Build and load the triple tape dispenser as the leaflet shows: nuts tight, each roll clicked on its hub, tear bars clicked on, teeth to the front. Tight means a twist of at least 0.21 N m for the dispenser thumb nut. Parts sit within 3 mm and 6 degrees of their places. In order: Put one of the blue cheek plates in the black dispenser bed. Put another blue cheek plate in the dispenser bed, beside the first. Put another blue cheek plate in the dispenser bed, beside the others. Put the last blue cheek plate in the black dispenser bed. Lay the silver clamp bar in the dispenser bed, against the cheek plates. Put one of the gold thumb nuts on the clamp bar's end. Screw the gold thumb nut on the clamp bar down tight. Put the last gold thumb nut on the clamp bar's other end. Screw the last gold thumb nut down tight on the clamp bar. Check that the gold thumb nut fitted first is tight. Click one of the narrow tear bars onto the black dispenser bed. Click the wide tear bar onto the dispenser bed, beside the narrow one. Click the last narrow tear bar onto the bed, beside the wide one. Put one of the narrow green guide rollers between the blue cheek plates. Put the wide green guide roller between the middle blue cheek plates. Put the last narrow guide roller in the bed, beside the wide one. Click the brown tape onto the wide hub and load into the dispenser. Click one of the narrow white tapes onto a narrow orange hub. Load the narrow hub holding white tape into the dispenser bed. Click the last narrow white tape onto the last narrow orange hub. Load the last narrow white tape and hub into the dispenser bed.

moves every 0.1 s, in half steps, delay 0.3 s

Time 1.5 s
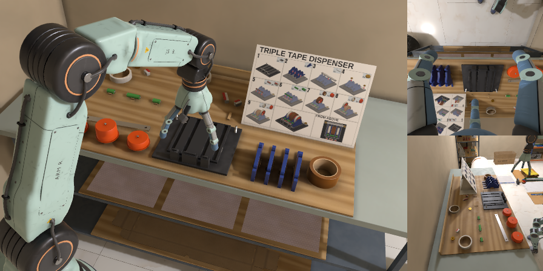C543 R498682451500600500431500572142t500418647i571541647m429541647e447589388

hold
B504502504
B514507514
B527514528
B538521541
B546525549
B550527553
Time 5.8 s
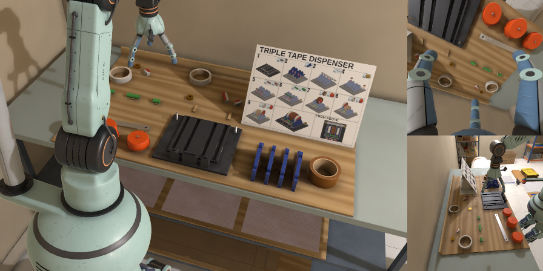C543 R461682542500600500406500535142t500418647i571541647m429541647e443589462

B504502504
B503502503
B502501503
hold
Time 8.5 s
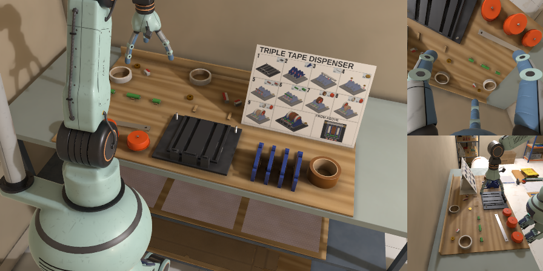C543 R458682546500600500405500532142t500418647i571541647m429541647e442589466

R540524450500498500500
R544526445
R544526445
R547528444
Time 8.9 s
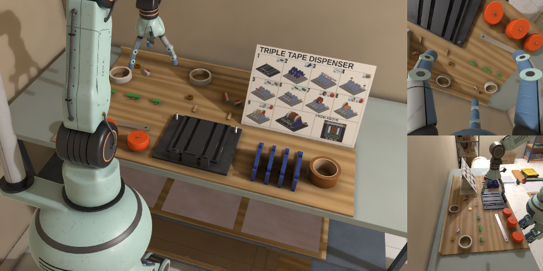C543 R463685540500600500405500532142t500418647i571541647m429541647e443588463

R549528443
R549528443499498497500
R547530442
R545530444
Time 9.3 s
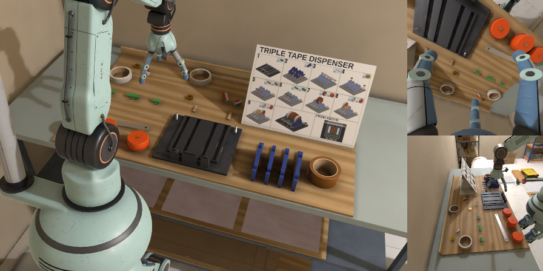C543 R472691528500600501405499531142t500418647i571541647m429541647e444586458

R545528444500498500500
R545528444
R544528441
R543528443
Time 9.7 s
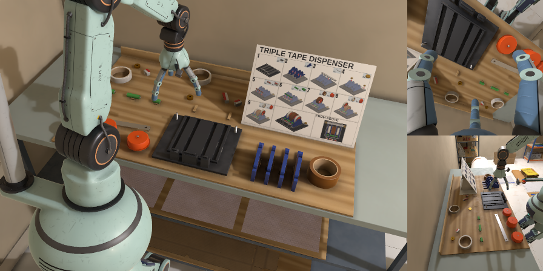C543 R483698515500600500405500531142t500418647i571541647m429541647e445585455

R542528447
R531522458
R520512473499498497500
R511506487
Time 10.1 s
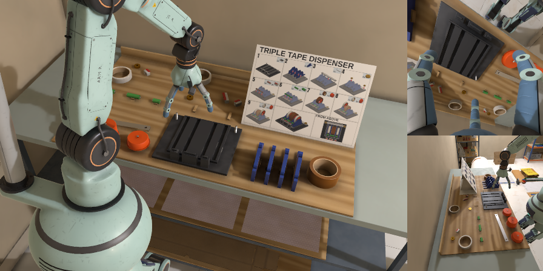C543 R493704503500600501405499530142t500418647i571541647m429541647e448585454

hold
hold
hold
R518502496t500503501i496498502m504498502
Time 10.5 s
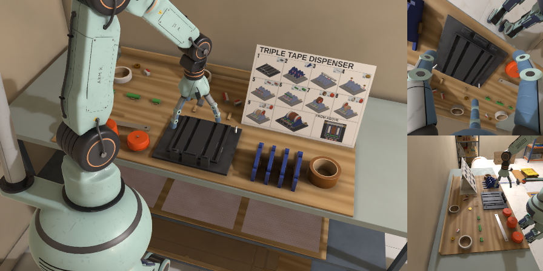C543 R498707496500600501404500529142t500418647i571541647m429541647e449586454

R539504490t500511504i485492505m515492505
R559506489t500510500i491495500m509495500
R572508487t500506501i495497501m505497501
R577512484500502500500t500511501i485491502m515491502
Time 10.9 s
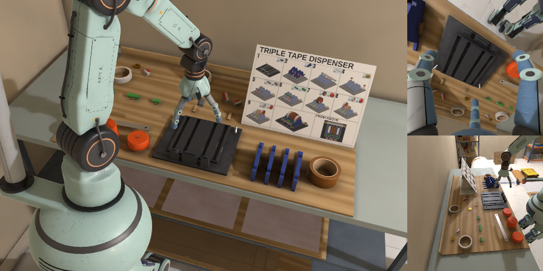C543 R499707496501600500404501529142t500419647i570541647m430541647e450586454

R577514484t500502499i499499498m501499498
R575512484t500505498i497498497m503498497
R575512484t500504497i501501496m499501496
R575512484t500508499i496498498m504498498
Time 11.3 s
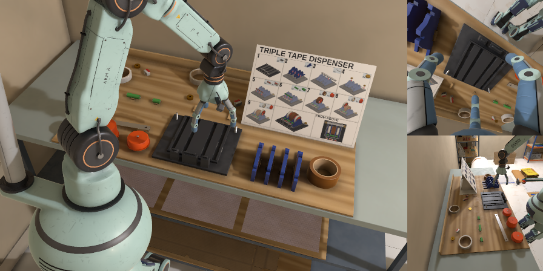C543 R514709493500600500404500529123t500429649i559534650m441534650e459589458

R575512484t500509499i492495499m508495499
R577516484t500510500i490494500m510494500
R575522484t500508500i490494500m510494500
R566532487t500506500i490494500m510494500
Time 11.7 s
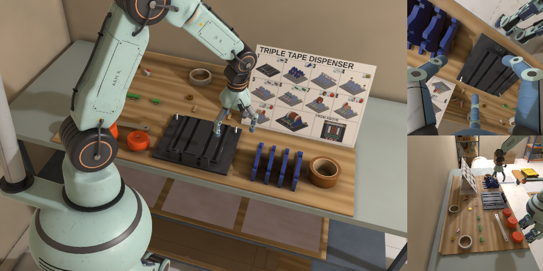C543 R531712489500600500404500530109t500437647i554531647m446531647e471594460

R551538492t500505500i490494500m510494500
R533534497t500506500i490494500m510494500
R520524498t500507500i490494500m510494500
R509514499t500511500i489494500m511494500
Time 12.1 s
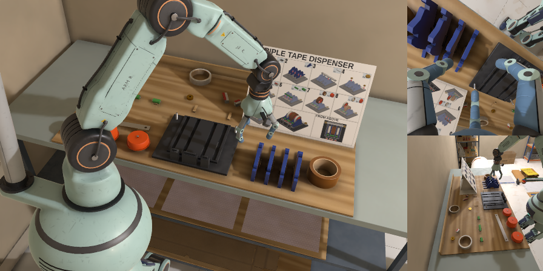C543 R547717486500600500404499530085t500447647i543525647m457525647e483602462

Rt500512500i489494500m511494500
Rt500512500i495497500m505497500
Rt500512500i495497500m505497500
Rt500506498i492496497m508496497
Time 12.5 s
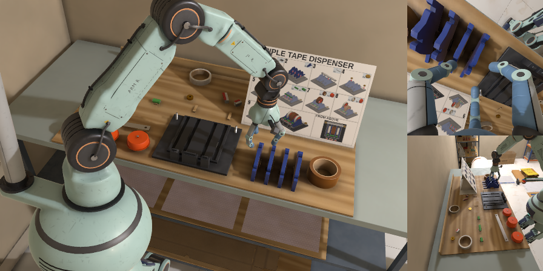C543 R552722485500600500404500530062t500456647i531518647m469518647e488606463

Rt500514495i480488491m520488491
Rt500504499i496498499m504498499
Rt500510497i491495496m509495496
Rt500496503i511506505m489506505
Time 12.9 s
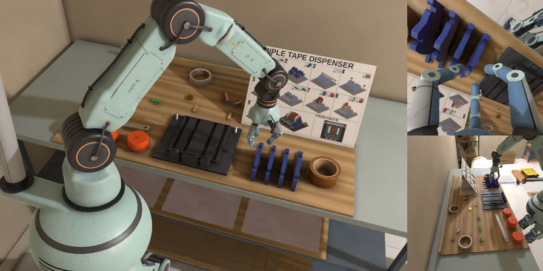C543 R552723485500600500404500530040t500470647i523514646m477514646e488606463

hold
hold
R518504496t500498501
R541508493t500499500i502502500m498502500
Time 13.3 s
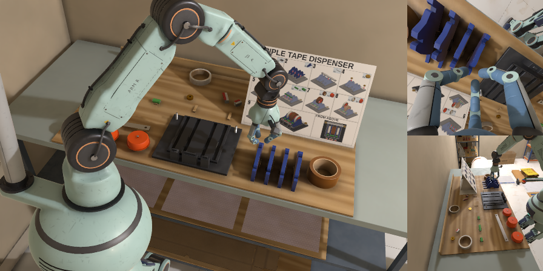C543 R552722485500600500404500530020t500478644i514508643m486508643e488606463

R561512489i501501500m499501500
R573512485t500499500i501501500m499501500
R579512481500498500500
R579512481t500499500i501501500m499501500
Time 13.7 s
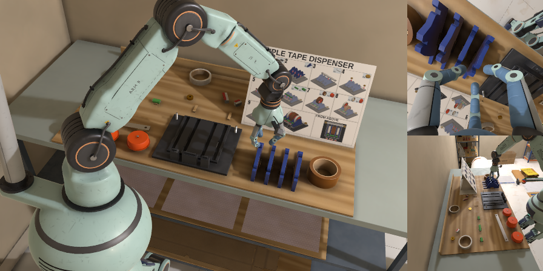C543 R556723484500600500404500530038t500473647i523513647m477513647e491608462

R579514481
R574514481
R558512486
R537508490
